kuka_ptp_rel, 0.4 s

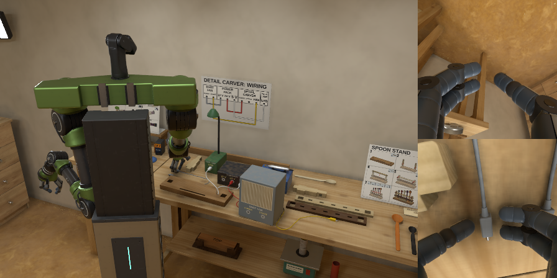R joints -6 38 38 -25 -47 -130, 719 -171 855, -3 10 -99, -86 51 8, 25, tips 0 -22 129, 12 20 131, -12 20 130. L joints 40 -20 132 -24 -76 -120, 327 450 987, 31 3 -95, -9 100 0, 15, tips 0 17 145, 12 -16 146, -12 -16 146. Torso joints 729. Base. Camera -1367 -252 2030, 91 -5 -42, -6 -100 0

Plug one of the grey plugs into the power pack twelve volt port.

R: PTP_REL {A1 -0.04, A2 0.36, A3 -1.17, A4 -0.57, A5 0.65, A6 0.86}
R: GRIP(25.2)
L: PTP_REL {A1 -0.09, A2 0.07, A3 -0.05, A4 -0.07, A5 -0.06, A6 0.06}
L: GRIP(15.8)
